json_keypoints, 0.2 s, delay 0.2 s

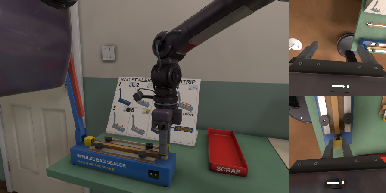R 359 -234 98, 0 0 -100, 100 -1 0, 23. L 494 288 347, 0 0 -100, 0 -100 0, 110. Base. Camera -130 -349 341, 92 33 -18, 34 -94 0
{"right": {"points": [359.1, -233.9, 217.9, 337.3, -233.4, 98.0, 380.7, -234.0, 97.9]}, "left": {"points": [494.3, 288.3, 467.2, 494.1, 223.3, 347.2, 494.0, 353.3, 347.1]}, "base": [0.0, 0.0, 0.000]}

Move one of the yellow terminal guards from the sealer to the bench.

{"right": {"points": [359.2, -233.4, 226.6, 340.5, -233.3, 106.5, 378.9, -234.1, 106.7]}, "left": {"points": [494.3, 288.1, 467.1, 494.2, 223.1, 347.1, 494.1, 353.1, 347.1]}, "base": [0.2, -0.1, 0.000]}
